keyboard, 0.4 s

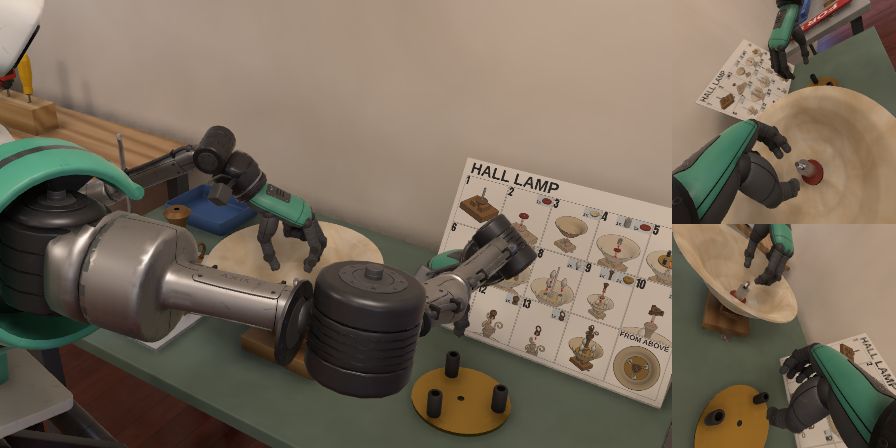R 173 631 897, 8 99 14, -37 -10 92, 50, tips 15 14 125, 21 79 125, 5 79 125, -13 80 121, -27 81 110. L -62 620 1020, 5 100 1, -100 5 0, 37, tips 15 -20 124, 24 -72 125, 6 -71 125, -10 -41 59, -22 -41 53. Base. Camera 1504, 1 47 88, 100 -1 0

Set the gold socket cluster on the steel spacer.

R> d21 f58 w34 k14 e12 j3 L> a56 r43 w54 i5 e13 l10 thumb 0 -1 0 middle 0 -1 0 ring 0 1 4 little 0 0 3
